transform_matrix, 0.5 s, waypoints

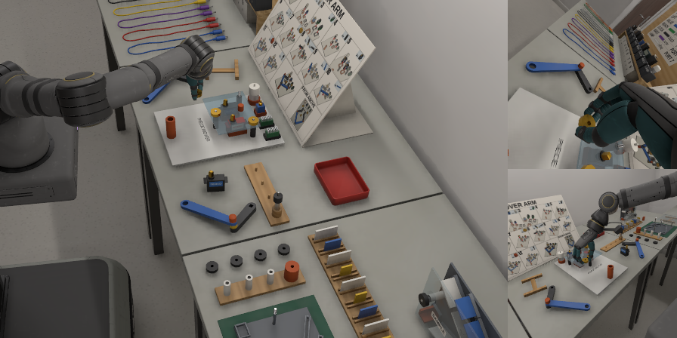R 465 151 86, 0 0 -100, 17 99 0, 18, tips 14 24 104, 18 54 105, 3 54 105. Camera 353 -1159 1134, 14 69 -71, 99 -16 4
matrix: -0.985 0.172 0.004 0.465 0.172 0.985 -0.002 0.151 -0.004 -0.001 -1.000 0.086; gripper: 0.018; thumb: 0.014 0.024 0.104; index: 0.018 0.054 0.105; middle: 0.003 0.054 0.105

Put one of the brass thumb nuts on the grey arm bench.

matrix: -0.940 0.342 0.001 0.446 0.342 0.940 -0.001 0.150 -0.001 -0.001 -1.000 0.046; gripper: 0.003; thumb: 0.013 0.034 0.101; index: 0.017 0.050 0.104; middle: 0.003 0.049 0.103
